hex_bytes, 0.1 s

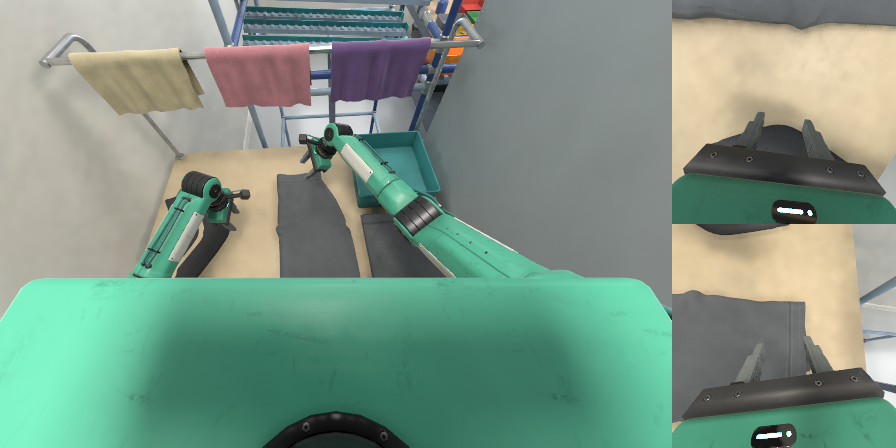R -114 658 585, -59 80 7, -27 -28 92, 56. L -358 693 381, 0 100 7, 1 7 -100, 56. Base. Head 0 62. Camera 786, 0 88 47, 100 0 0

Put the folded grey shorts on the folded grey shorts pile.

7F97C673080B7D67FE7CF86780E80A7D97FD7F47D1800800800800800
